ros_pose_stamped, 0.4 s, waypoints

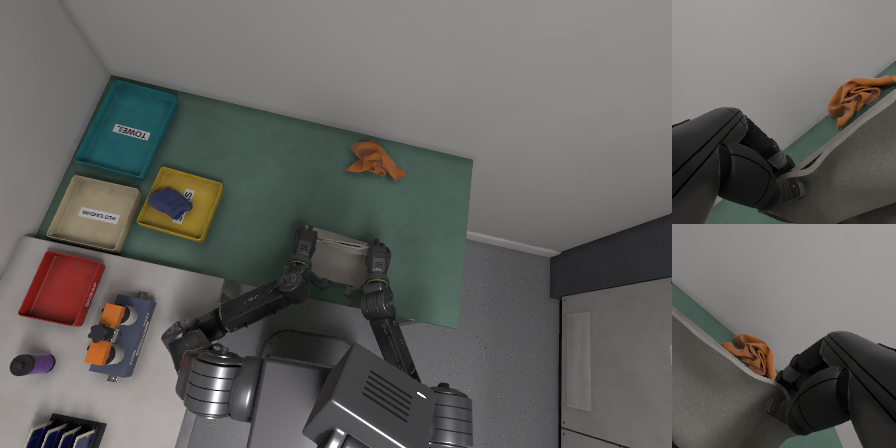R 460 -85 127, 52 5 -85, 85 1 52, 1, tips 14 35 103, 18 49 106, 4 49 105, -10 43 102, -23 44 92. L 469 90 127, 51 -5 -86, -86 2 -51, 2, tips 12 -30 105, 17 -44 106, 4 -44 107, -11 -40 103, -23 -40 92. Base. Camera 156 92 1213, 31 -6 -95, 15 -98 11
right_pose: {position: {x: 0.4597, y: -0.0853, z: 0.1266}, orientation: {x: 0.673, y: 0.688, z: 0.205, w: 0.176}}
right_gripper: {position: 0.0015}
right_thumb: {thumb_x: 0.0136, thumb_y: 0.0350, thumb_z: 0.1032}
right_index: {index_x: 0.0183, index_y: 0.0495, index_z: 0.1059}
right_middle: {middle_x: 0.0039, middle_y: 0.0487, middle_z: 0.1055}
right_ring: {ring_x: -0.0101, ring_y: 0.0429, ring_z: 0.1024}
right_little: {little_x: -0.0233, little_y: 0.0437, little_z: 0.0918}
left_pose: {position: {x: 0.4685, y: 0.0901, z: 0.1267}, orientation: {x: -0.671, y: 0.691, z: -0.204, w: 0.172}}
left_gripper: {position: 0.0015}
left_thumb: {thumb_x: 0.0125, thumb_y: -0.0296, thumb_z: 0.1053}
left_index: {index_x: 0.0169, index_y: -0.0439, index_z: 0.1059}
left_middle: {middle_x: 0.0039, middle_y: -0.0436, middle_z: 0.1070}
left_ring: {ring_x: -0.0111, ring_y: -0.0401, ring_z: 0.1029}
left_little: {little_x: -0.0234, little_y: -0.0397, little_z: 0.0917}
base: {forward: 0.0000, left: 0.0000, turn_left: 0.000}

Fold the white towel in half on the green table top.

right_pose: {position: {x: 0.4669, y: -0.0854, z: 0.1712}, orientation: {x: 0.635, y: 0.645, z: 0.316, w: 0.284}}
right_gripper: {position: 0.0000}
right_thumb: {thumb_x: 0.0151, thumb_y: 0.0508, thumb_z: 0.0962}
right_index: {index_x: 0.0166, index_y: 0.0370, index_z: 0.1011}
right_middle: {middle_x: 0.0041, middle_y: 0.0423, middle_z: 0.1023}
right_ring: {ring_x: -0.0100, ring_y: 0.0427, ring_z: 0.1023}
left_pose: {position: {x: 0.4768, y: 0.0908, z: 0.1732}, orientation: {x: -0.633, y: 0.647, z: -0.317, w: 0.283}}
left_gripper: {position: 0.0000}
left_thumb: {thumb_x: 0.0149, thumb_y: -0.0542, thumb_z: 0.0953}
left_index: {index_x: 0.0164, index_y: -0.0288, index_z: 0.0999}
left_middle: {middle_x: 0.0039, middle_y: -0.0353, middle_z: 0.1025}
left_ring: {ring_x: -0.0106, ring_y: -0.0392, ring_z: 0.1025}
base: {forward: -0.0001, left: 0.0001, turn_left: 0.000}
